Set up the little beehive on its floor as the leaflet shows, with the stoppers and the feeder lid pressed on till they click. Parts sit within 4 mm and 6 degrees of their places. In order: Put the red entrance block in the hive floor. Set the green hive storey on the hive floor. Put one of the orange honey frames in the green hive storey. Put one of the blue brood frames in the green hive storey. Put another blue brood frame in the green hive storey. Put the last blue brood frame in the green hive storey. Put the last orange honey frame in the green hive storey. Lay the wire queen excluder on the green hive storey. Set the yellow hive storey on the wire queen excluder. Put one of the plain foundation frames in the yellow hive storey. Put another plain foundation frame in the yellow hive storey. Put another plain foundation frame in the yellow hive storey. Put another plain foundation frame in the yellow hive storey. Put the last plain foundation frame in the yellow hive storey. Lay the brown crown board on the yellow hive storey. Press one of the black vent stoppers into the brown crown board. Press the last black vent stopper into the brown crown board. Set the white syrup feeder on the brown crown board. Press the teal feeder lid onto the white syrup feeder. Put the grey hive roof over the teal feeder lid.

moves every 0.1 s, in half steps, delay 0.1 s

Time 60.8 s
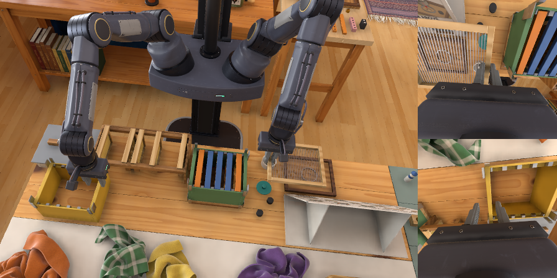C556 R423751371501600500400501508036e426655437 L561742396500600500400500509012e579627444

L385476490
R499504497 L388472490
L392468487
L389468488
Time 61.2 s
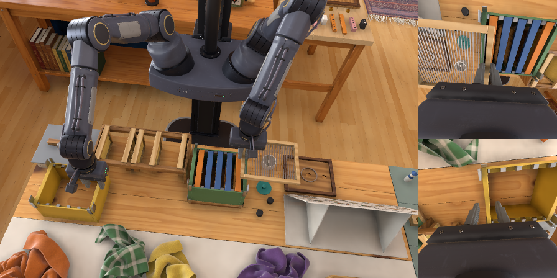C556 R422753371500600500400500508036e426655437 L541737395500600500400500509012e571626443

L385472486e452500497
L383476486
L389484488
L396506488
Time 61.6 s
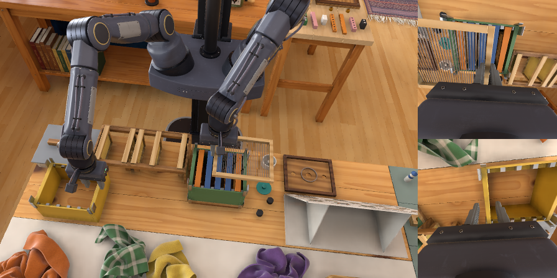C556 R422753371500600500400500509036e426655437 L517731392500600500400500509012e559628440

L412528489
L446546491
L476546497
R502502497 L498532499
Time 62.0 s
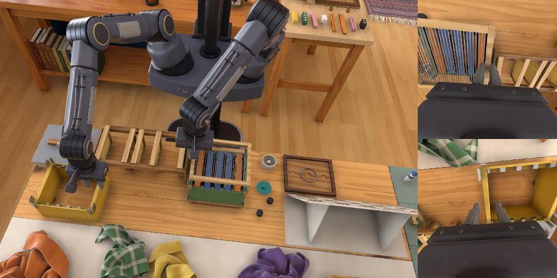C556 R422753371500600500400500508036e426655437 L501737391500600500400500510012e546635435

hold
hold
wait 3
R502502497 L502502497
R503502495
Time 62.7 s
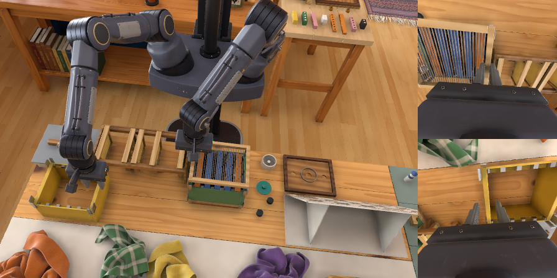C556 R422753371500600500400500509036e426655437 L502739391500600500400500510012e546635435

hold
hold
hold
R500522500 L500510500499498502500
R499540502 L499518502501498503500
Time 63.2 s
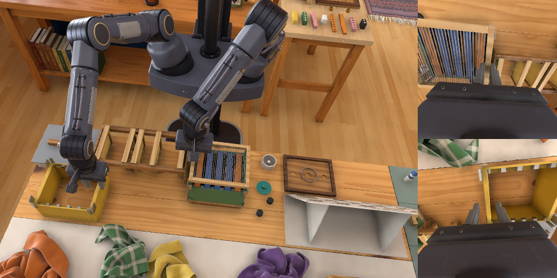C556 R422753371500600500400500509036e426655436 L502739391500600500400500510012e546635435

R497550501 L500524500501498503500
R498544496 L500524500501500503500
R499542497 L501520498
R501536498 L504518498
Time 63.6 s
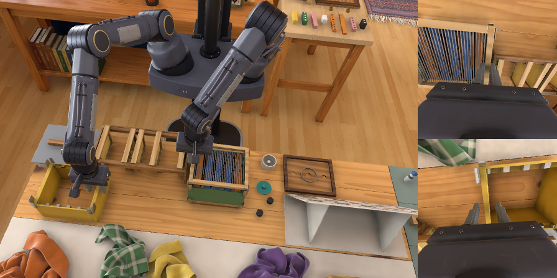C556 R422761372500600500400500508036e426660435 L502743392498600500400498509012e546636433

R501524498 L504520498
L504524498499500497500
R502504497 L502524497500498496500
L502522497500498496500
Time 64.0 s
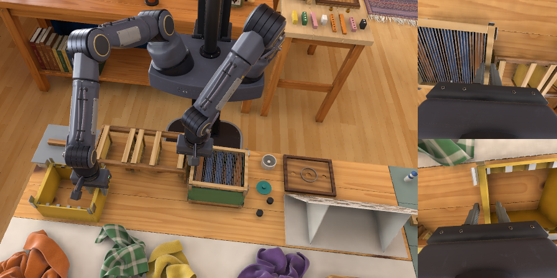C556 R422765372500600500400500509036e426662433 L502747392498600500400498509012e545638432

hold
hold
hold
R501502498500500500464 L501504498500500500515
L501504498500500500511
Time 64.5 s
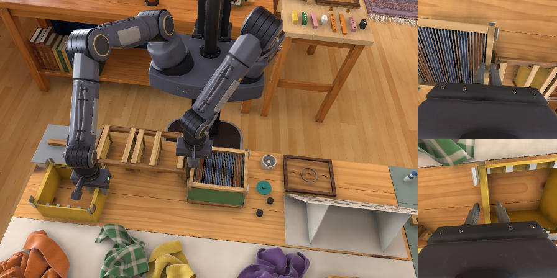C556 R422765372500600500400500509036e426662433 L502749392499600500400499509012e544639431

hold
R500502496
L502502497
hold
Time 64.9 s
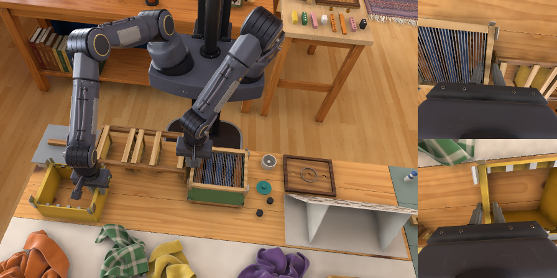C556 R422765372500600500400500509015e426662434 L502749392500600500400500509023e544639431

hold
hold
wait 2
R500472496 L506476502
R505438496e494452527 L517452506
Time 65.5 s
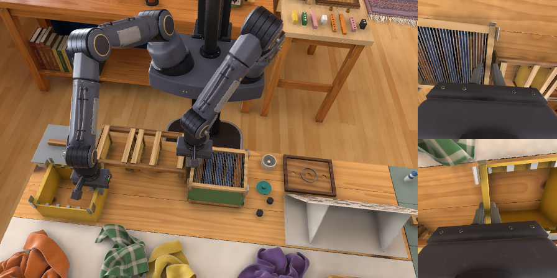C556 R422765372500600500400500509012e426662433 L502748392500600500400500509023e544639431

R512406496 L548442514
R526396500 L581456521
R548398503 L603472528
R565408506 L610486533
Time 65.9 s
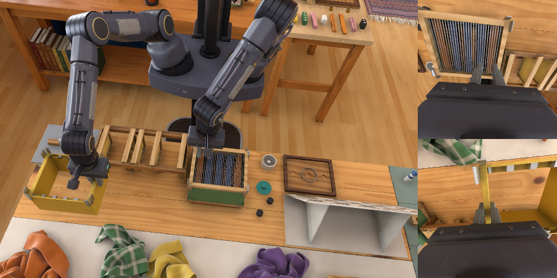C556 R427744373501600499400501509012e428649440 L516737397499600499400499509023e556629439

R583428511 L612494534501500498500
R595444511 L610494533
R608460510 L612494534
R608470510 L612496534
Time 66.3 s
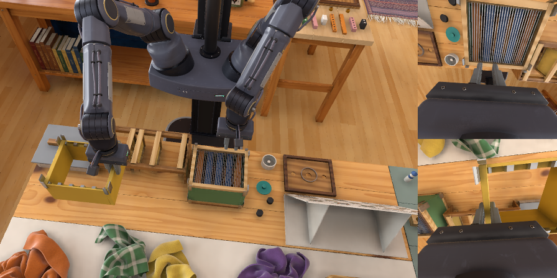C556 R443732375501600499400501509012e433641443 L536735403500600500400500509023e567624446

R611476509 L612496536501502498500
R611476509 L614494537
R609478508 L611494538
R611480509 L611494538
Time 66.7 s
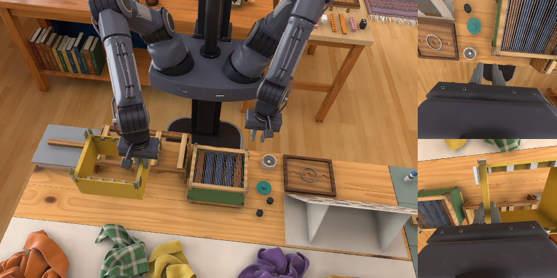C556 R466727378501600500400501509012e443637443 L559734411500600500400500510023e580619456

R611482509 L610494535
R614482511 L613494532
R615484514 L605508529
R610484514e551492502 L588524526
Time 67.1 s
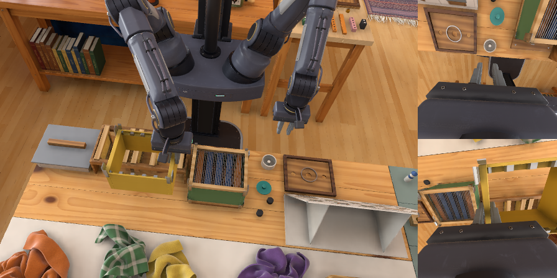C556 R489723381501600500400501509012e454635442 L582732419500600500400500510023e589617468

R609482511 L557540518
R609480511 L528546508
R609482508 L507532500
R610482506 L501514498
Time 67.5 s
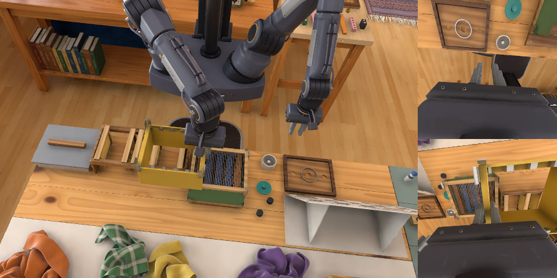C556 R512719384501600500400501509012e466636441 L592740423500600500400500510023e592618467

R609482508
R610484514
R607502514 L498502496
R598524511
